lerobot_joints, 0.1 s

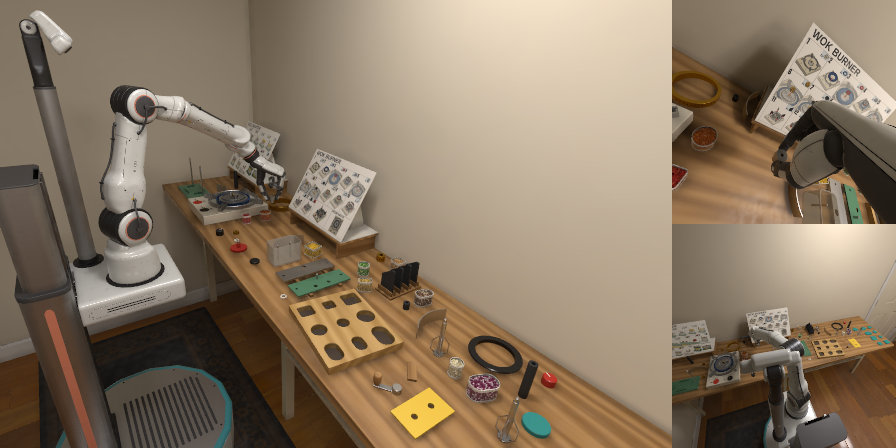R joints -22 8 109 -46 41 46, 634 172 176, 0 -1 -100, 98 -19 1, 7, tips 22 47 177, 22 87 178, 9 64 89, -14 61 79, -31 59 72. Torso joints 530. Base. Camera -34 -1216 748, 54 73 -41, 82 -57 5
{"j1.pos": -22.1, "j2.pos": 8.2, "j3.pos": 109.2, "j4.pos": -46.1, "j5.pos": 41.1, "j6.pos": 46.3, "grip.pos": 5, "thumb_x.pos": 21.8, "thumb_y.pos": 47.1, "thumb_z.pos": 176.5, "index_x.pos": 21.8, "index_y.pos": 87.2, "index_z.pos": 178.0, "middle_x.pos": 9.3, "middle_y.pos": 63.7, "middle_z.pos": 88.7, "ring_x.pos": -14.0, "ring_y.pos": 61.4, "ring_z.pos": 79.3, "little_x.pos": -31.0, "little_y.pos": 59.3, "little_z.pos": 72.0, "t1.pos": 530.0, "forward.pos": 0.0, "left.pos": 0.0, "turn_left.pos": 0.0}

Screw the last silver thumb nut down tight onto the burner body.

{"j1.pos": -26.3, "j2.pos": 10.0, "j3.pos": 106.8, "j4.pos": -42.8, "j5.pos": 40.3, "j6.pos": 42.3, "grip.pos": 0, "thumb_x.pos": 23.2, "thumb_y.pos": 64.5, "thumb_z.pos": 170.9, "index_x.pos": 24.7, "index_y.pos": 69.9, "index_z.pos": 172.3, "middle_x.pos": 9.2, "middle_y.pos": 63.7, "middle_z.pos": 88.6, "ring_x.pos": -14.2, "ring_y.pos": 61.7, "ring_z.pos": 78.9, "little_x.pos": -30.4, "little_y.pos": 59.3, "little_z.pos": 72.1, "t1.pos": 530.0, "forward.pos": 0.0, "left.pos": 0.0, "turn_left.pos": 0.0}
